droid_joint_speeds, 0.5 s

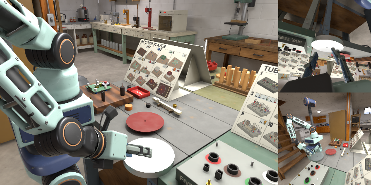R joints 143 51 38 136 27 33 8, 156 -255 81, 76 16 -63, -44 84 -33, 58. Torso joints 441. Base. Camera -134 -642 487, 56 73 -40, 79 -61 0

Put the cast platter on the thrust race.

[-0.13, 0.34, -0.49, -0.37, 0.21, 0.60, 0.91, 0.58, -0.001, 0.000, 0.000, 0.000]
